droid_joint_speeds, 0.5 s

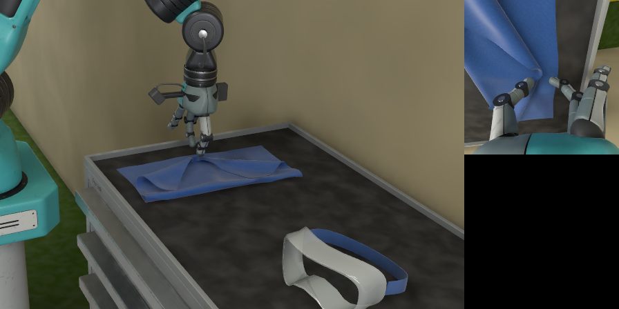R joints 29 21 117 -3 43 -114, 376 -182 999, 0 5 -100, 5 100 5, 22, tips 0 -19 122, 19 80 114, 0 18 123, -19 80 114. Camera -180 -1261 1528, 46 79 -41, 87 -49 5

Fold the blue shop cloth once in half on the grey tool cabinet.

[0.34, 0.34, -0.64, -0.61, 0.47, 0.18, 0.75, 0.000, 0.000, 0.000, 0.000, 0.000, 0.000, 0.000, 0.000, 0.000, 0.000, 0.000, 0.000]
